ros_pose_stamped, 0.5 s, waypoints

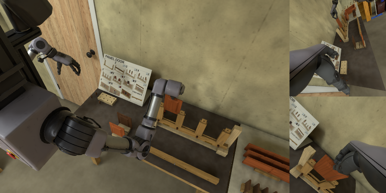R 596 -376 337, 9 -4 -99, 99 14 9, 0, tips 15 38 124, 21 53 125, 5 51 125, -12 43 56, -28 40 51. L 440 260 374, 0 1 -100, -50 87 1, 96, tips 15 12 123, 26 -105 124, 5 -106 125, -16 -106 122, -40 -102 103. Base. Camera -134 -537 1141, 60 29 -74, 45 -89 2
right_pose: {position: {x: 0.5962, y: -0.3761, z: 0.3369}, orientation: {x: 0.657, y: 0.752, z: 0.015, w: 0.048}}
right_gripper: {position: 0.0000}
right_thumb: {thumb_x: 0.0147, thumb_y: 0.0376, thumb_z: 0.1243}
right_index: {index_x: 0.0210, index_y: 0.0534, index_z: 0.1249}
right_middle: {middle_x: 0.0050, middle_y: 0.0508, middle_z: 0.1248}
right_ring: {ring_x: -0.0118, ring_y: 0.0431, ring_z: 0.0560}
right_little: {little_x: -0.0277, little_y: 0.0401, little_z: 0.0509}
left_pose: {position: {x: 0.4399, y: 0.2600, z: 0.3735}, orientation: {x: 0.259, y: -0.966, z: -0.004, w: 0.001}}
left_gripper: {position: 0.0960}
left_thumb: {thumb_x: 0.0150, thumb_y: 0.0120, thumb_z: 0.1231}
left_index: {index_x: 0.0259, index_y: -0.1054, index_z: 0.1244}
left_middle: {middle_x: 0.0050, middle_y: -0.1062, middle_z: 0.1253}
left_ring: {ring_x: -0.0161, ring_y: -0.1063, ring_z: 0.1217}
left_little: {little_x: -0.0397, little_y: -0.1020, little_z: 0.1032}
base: {forward: 0.0000, left: 0.0000, turn_left: 0.000}

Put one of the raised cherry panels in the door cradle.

right_pose: {position: {x: 0.6003, y: -0.3755, z: 0.2707}, orientation: {x: 0.657, y: 0.753, z: 0.013, w: 0.042}}
right_thumb: {thumb_x: 0.0179, thumb_y: 0.0712, thumb_z: 0.1081}
right_index: {index_x: 0.0200, index_y: 0.0367, index_z: 0.1162}
right_middle: {middle_x: 0.0050, middle_y: 0.0289, middle_z: 0.1093}
right_ring: {ring_x: -0.0117, ring_y: 0.0432, ring_z: 0.0560}
right_little: {little_x: -0.0275, little_y: 0.0402, little_z: 0.0508}
base: {forward: 0.0000, left: 0.0002, turn_left: 0.000}
